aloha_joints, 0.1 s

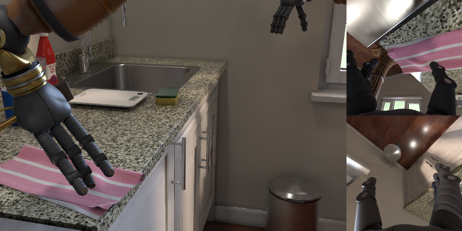R joints 53 0 62 0 -114 -90, 699 -236 1114, 0 0 -100, 0 100 0, 126, tips 0 -75 145, 23 74 147, 0 74 147, -23 74 147. L joints -37 80 38 123 -79 123, 167 796 985, -3 -33 -94, 99 12 -8, 118, tips 0 69 145, 23 -103 129, 0 -67 146, -23 -103 129. Torso joints 915. Camera -433 949 1263, 82 -48 -30, -50 -86 0
[-0.641, 1.391, 0.662, 2.152, -1.384, 2.147, 0.94, 0.000, 0.069, 0.145, 0.023, -0.103, 0.129, 0.000, -0.067, 0.146, -0.023, -0.103, 0.129, 0.921, -0.001, 1.074, -0.001, -1.996, -1.572, 1.00, 0.000, -0.075, 0.145, 0.023, 0.074, 0.147, 0.000, 0.074, 0.147, -0.023, 0.074, 0.147, 0.915]

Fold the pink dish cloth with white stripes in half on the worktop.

[-0.695, 1.395, 0.683, 2.211, -1.316, 2.229, 0.94, 0.000, 0.069, 0.145, 0.023, -0.103, 0.129, 0.000, -0.067, 0.146, -0.023, -0.103, 0.129, 0.921, -0.001, 1.074, -0.001, -1.996, -1.572, 1.00, 0.000, -0.075, 0.145, 0.023, 0.074, 0.147, 0.000, 0.074, 0.147, -0.023, 0.074, 0.147, 0.915]
